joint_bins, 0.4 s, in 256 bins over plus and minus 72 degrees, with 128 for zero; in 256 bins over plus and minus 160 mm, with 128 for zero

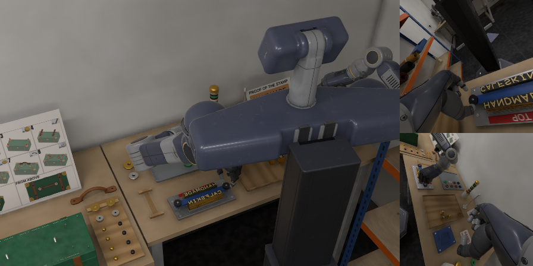R joints 87 71 -74 108 97 -80 -33, 400 -298 1106, 0 0 -100, 62 78 0, 20, tips 17 22 106, 17 71 107, 6 44 75, -10 40 66, -22 39 60. L joints 31 52 -94 77 90 -87 -105, 343 68 869, 0 0 -100, 88 48 0, 22, tips 15 -21 124, 15 -72 126, 6 -43 74, -10 -40 66, -22 -39 60. Torso joints 686. Base. Camera -804 438 2147, 73 -17 -66, -23 -97 0

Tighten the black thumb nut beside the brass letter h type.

128 128 128 128 128 128 128 54 128 128 128 128 128 128 128 128 128 128 128 128 128 128 128 125 125 131 116 132 127 119 57 128 128 128 128 128 128 128 128 128 128 128 128 128 128 128 128 128 128 128
